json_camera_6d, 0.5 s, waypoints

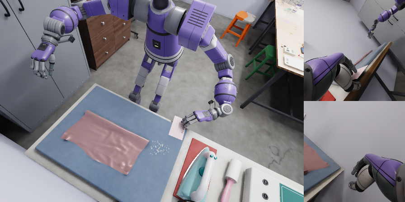R -486 -124 708, -20 85 49, -12 48 -87, 22, tips 15 28 124, 21 65 125, 4 66 125, -12 66 122. L 189 121 853, -73 54 42, 61 24 75, 30, tips 15 -24 124, 21 -69 125, 4 -70 125, -12 -70 122. Camera 1563, 13 -56 -81
{"right": {"position": [-0.486, -0.124, 0.708], "rotation": [0.973, 0.233, -0.007, -0.121, 0.480, -0.869], "gripper": 0.022, "thumb": [0.015, 0.028, 0.124], "index": [0.021, 0.065, 0.125], "middle": [0.004, 0.066, 0.125], "ring": [-0.012, 0.066, 0.122]}, "left": {"position": [0.189, 0.121, 0.853], "rotation": [-0.303, -0.805, 0.510, 0.614, 0.244, 0.750], "gripper": 0.030, "thumb": [0.015, -0.024, 0.124], "index": [0.021, -0.069, 0.125], "middle": [0.004, -0.070, 0.125], "ring": [-0.012, -0.070, 0.122]}}

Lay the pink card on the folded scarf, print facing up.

{"right": {"position": [-0.486, -0.124, 0.708], "rotation": [0.973, 0.233, -0.007, -0.121, 0.480, -0.869], "gripper": 0.022, "thumb": [0.015, 0.028, 0.124], "index": [0.021, 0.065, 0.125], "middle": [0.004, 0.065, 0.125], "ring": [-0.012, 0.065, 0.122]}, "left": {"position": [0.171, 0.125, 0.847], "rotation": [-0.303, -0.805, 0.510, 0.614, 0.245, 0.750], "gripper": 0.030, "thumb": [0.015, -0.025, 0.125], "index": [0.021, -0.069, 0.125], "middle": [0.004, -0.070, 0.125], "ring": [-0.012, -0.070, 0.122]}}
